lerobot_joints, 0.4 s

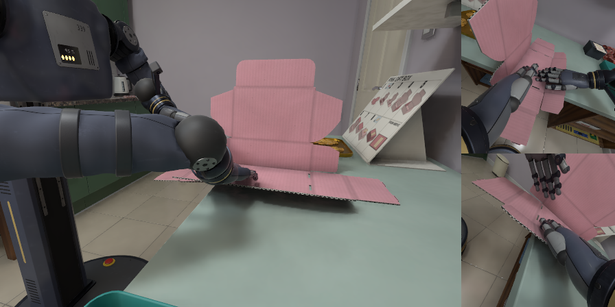R joints 48 37 -64 83 -81 55 117, 519 -88 769, 3 19 -98, 5 98 19, 29, tips 51 105 74, 27 143 97, 4 154 101, -18 145 97, -40 122 85. L joints 20 28 -62 136 -7 -82 120, 401 -11 870, 27 -72 -63, -87 -47 16, 29, tips 55 -104 74, 27 -143 97, 4 -154 102, -17 -145 97, -40 -123 85. Torso joints 656. Base. Camera 633 -507 1011, -22 94 -27, 97 23 1
{"right_j1.pos": 47.9, "right_j2.pos": 37.4, "right_j3.pos": -63.6, "right_j4.pos": 83.5, "right_j5.pos": -80.9, "right_j6.pos": 55.1, "right_j7.pos": 117.3, "right_grip.pos": 30, "right_thumb_x.pos": 50.9, "right_thumb_y.pos": 105.2, "right_thumb_z.pos": 74.3, "right_index_x.pos": 26.7, "right_index_y.pos": 143.3, "right_index_z.pos": 96.8, "right_middle_x.pos": 4.4, "right_middle_y.pos": 154.3, "right_middle_z.pos": 100.7, "right_ring_x.pos": -17.7, "right_ring_y.pos": 145.4, "right_ring_z.pos": 96.8, "right_little_x.pos": -39.7, "right_little_y.pos": 122.4, "right_little_z.pos": 84.9, "left_j1.pos": 19.9, "left_j2.pos": 28.2, "left_j3.pos": -61.5, "left_j4.pos": 136.1, "left_j5.pos": -6.9, "left_j6.pos": -82.2, "left_j7.pos": 120.4, "left_grip.pos": 30, "left_thumb_x.pos": 55.2, "left_thumb_y.pos": -104.3, "left_thumb_z.pos": 74.0, "left_index_x.pos": 26.6, "left_index_y.pos": -143.3, "left_index_z.pos": 96.9, "left_middle_x.pos": 4.2, "left_middle_y.pos": -153.8, "left_middle_z.pos": 101.7, "left_ring_x.pos": -17.5, "left_ring_y.pos": -144.9, "left_ring_z.pos": 97.4, "left_little_x.pos": -40.1, "left_little_y.pos": -123.0, "left_little_z.pos": 85.0, "t1.pos": 655.6, "forward.pos": 0.0, "left.pos": 0.0, "turn_left.pos": 0.0}

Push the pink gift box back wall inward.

{"right_j1.pos": 49.4, "right_j2.pos": 36.2, "right_j3.pos": -66.4, "right_j4.pos": 82.0, "right_j5.pos": -84.7, "right_j6.pos": 56.5, "right_j7.pos": 120.5, "right_grip.pos": 14, "right_thumb_x.pos": 50.9, "right_thumb_y.pos": 104.8, "right_thumb_z.pos": 74.3, "right_index_x.pos": 26.7, "right_index_y.pos": 141.3, "right_index_z.pos": 99.8, "right_middle_x.pos": 4.0, "right_middle_y.pos": 127.2, "right_middle_z.pos": 122.8, "right_ring_x.pos": -17.6, "right_ring_y.pos": 145.1, "right_ring_z.pos": 97.3, "right_little_x.pos": -39.8, "right_little_y.pos": 122.2, "right_little_z.pos": 85.6, "left_j1.pos": 22.7, "left_j2.pos": 19.1, "left_j3.pos": -53.5, "left_j4.pos": 129.2, "left_j5.pos": -0.3, "left_j6.pos": -90.5, "left_j7.pos": 126.4, "left_grip.pos": 31, "left_thumb_x.pos": 55.9, "left_thumb_y.pos": -104.4, "left_thumb_z.pos": 74.2, "left_index_x.pos": 26.4, "left_index_y.pos": -143.9, "left_index_z.pos": 96.3, "left_middle_x.pos": 4.2, "left_middle_y.pos": -153.8, "left_middle_z.pos": 101.8, "left_ring_x.pos": -17.7, "left_ring_y.pos": -144.0, "left_ring_z.pos": 98.2, "left_little_x.pos": -40.2, "left_little_y.pos": -122.9, "left_little_z.pos": 85.1, "t1.pos": 655.4, "forward.pos": 0.0, "left.pos": 0.0, "turn_left.pos": 0.0}
